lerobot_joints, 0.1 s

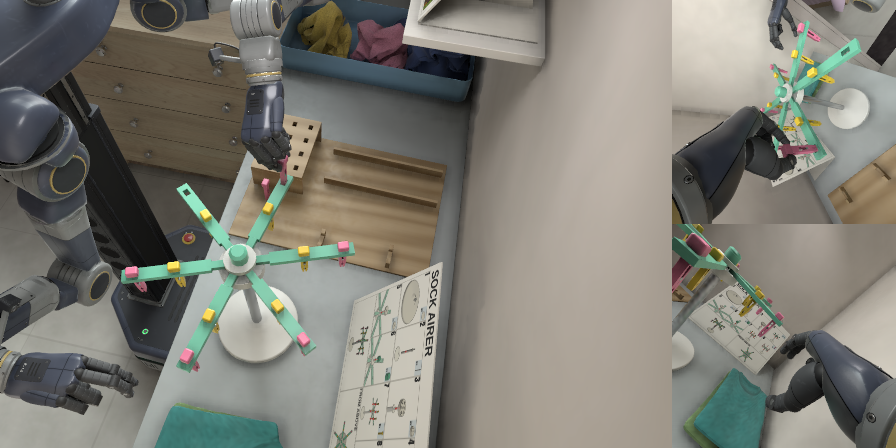R joints 105 19 -10 109 85 -108 -64, 254 -476 1055, 59 -2 -81, 80 21 57, 70, tips 15 4 125, 24 89 126, 6 89 125, -10 40 66, -21 39 60. L joints 26 91 -66 110 84 -70 -19, 406 -48 1166, 45 -6 -89, 12 99 -1, 8, tips 16 -28 124, 16 -60 126, 6 -44 68, -10 -41 61, -21 -41 55. Torso joints 631. Base. Camera 623 -575 1893, -10 50 -86, 97 25 3
{"right_j1.pos": 105.3, "right_j2.pos": 18.7, "right_j3.pos": -10.0, "right_j4.pos": 109.1, "right_j5.pos": 85.4, "right_j6.pos": -108.3, "right_j7.pos": -64.0, "right_grip.pos": 73, "right_thumb_x.pos": 14.9, "right_thumb_y.pos": 3.9, "right_thumb_z.pos": 124.6, "right_index_x.pos": 23.8, "right_index_y.pos": 89.2, "right_index_z.pos": 125.5, "right_middle_x.pos": 6.3, "right_middle_y.pos": 89.1, "right_middle_z.pos": 125.4, "right_ring_x.pos": -9.8, "right_ring_y.pos": 40.4, "right_ring_z.pos": 66.3, "right_little_x.pos": -20.9, "right_little_y.pos": 38.7, "right_little_z.pos": 59.9, "left_j1.pos": 25.7, "left_j2.pos": 90.6, "left_j3.pos": -66.2, "left_j4.pos": 110.4, "left_j5.pos": 83.7, "left_j6.pos": -69.5, "left_j7.pos": -19.2, "left_grip.pos": 9, "left_thumb_x.pos": 16.0, "left_thumb_y.pos": -28.4, "left_thumb_z.pos": 124.4, "left_index_x.pos": 16.0, "left_index_y.pos": -59.9, "left_index_z.pos": 125.9, "left_middle_x.pos": 6.3, "left_middle_y.pos": -43.7, "left_middle_z.pos": 68.1, "left_ring_x.pos": -9.6, "left_ring_y.pos": -41.3, "left_ring_z.pos": 60.9, "left_little_x.pos": -21.3, "left_little_y.pos": -40.5, "left_little_z.pos": 55.1, "t1.pos": 630.6, "forward.pos": 0.0, "left.pos": 0.0, "turn_left.pos": 0.0}

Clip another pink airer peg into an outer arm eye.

{"right_j1.pos": 105.3, "right_j2.pos": 18.7, "right_j3.pos": -10.0, "right_j4.pos": 109.1, "right_j5.pos": 85.4, "right_j6.pos": -108.3, "right_j7.pos": -64.0, "right_grip.pos": 74, "right_thumb_x.pos": 14.9, "right_thumb_y.pos": 3.9, "right_thumb_z.pos": 124.6, "right_index_x.pos": 23.9, "right_index_y.pos": 89.3, "right_index_z.pos": 125.5, "right_middle_x.pos": 6.3, "right_middle_y.pos": 89.2, "right_middle_z.pos": 125.5, "right_ring_x.pos": -9.8, "right_ring_y.pos": 40.5, "right_ring_z.pos": 66.3, "right_little_x.pos": -20.8, "right_little_y.pos": 38.7, "right_little_z.pos": 59.9, "left_j1.pos": 25.8, "left_j2.pos": 90.2, "left_j3.pos": -66.6, "left_j4.pos": 110.7, "left_j5.pos": 83.3, "left_j6.pos": -69.3, "left_j7.pos": -19.2, "left_grip.pos": 0, "left_thumb_x.pos": 16.0, "left_thumb_y.pos": -32.5, "left_thumb_z.pos": 123.5, "left_index_x.pos": 16.5, "left_index_y.pos": -55.7, "left_index_z.pos": 124.8, "left_middle_x.pos": 6.2, "left_middle_y.pos": -43.5, "left_middle_z.pos": 68.6, "left_ring_x.pos": -9.7, "left_ring_y.pos": -41.4, "left_ring_z.pos": 60.7, "left_little_x.pos": -21.0, "left_little_y.pos": -40.5, "left_little_z.pos": 55.1, "t1.pos": 630.6, "forward.pos": -0.1, "left.pos": 0.0, "turn_left.pos": 0.0}
